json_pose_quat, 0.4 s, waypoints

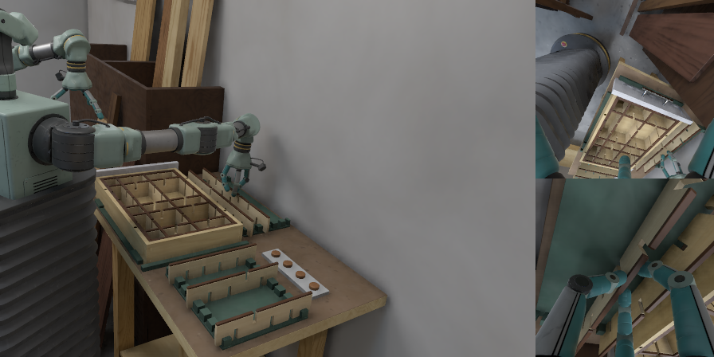R 648 -320 60, -10 5 -99, -87 49 11, 21, tips 0 -6 144, 21 12 148, -22 13 147. L 444 210 265, 0 -1 -100, 89 45 0, 142, tips 0 109 127, 95 -55 129, -95 -55 129. Base. Camera -691 -1046 715, 85 38 -37, 44 -89 11
{"right": {"position": [0.648, -0.320, 0.060], "rotation": [0.028, 0.504, -0.862, -0.048], "gripper": 0.021, "thumb": [0.000, -0.006, 0.144], "index": [0.021, 0.012, 0.148], "middle": [-0.022, 0.013, 0.147]}, "left": {"position": [0.444, 0.210, 0.265], "rotation": [0.002, 0.525, 0.851, -0.002], "gripper": 0.142, "thumb": [0.000, 0.109, 0.127], "index": [0.095, -0.055, 0.129], "middle": [-0.095, -0.055, 0.129]}, "base": [0.000, 0.000, 0.000]}

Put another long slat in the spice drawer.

{"right": {"position": [0.652, -0.320, 0.069], "rotation": [0.035, 0.504, -0.861, -0.060], "gripper": 0.006, "thumb": [0.000, 0.010, 0.134], "index": [0.020, -0.001, 0.144], "middle": [-0.020, -0.001, 0.144]}, "left": {"position": [0.445, 0.210, 0.264], "index": [0.096, -0.055, 0.128], "middle": [-0.096, -0.055, 0.128]}}
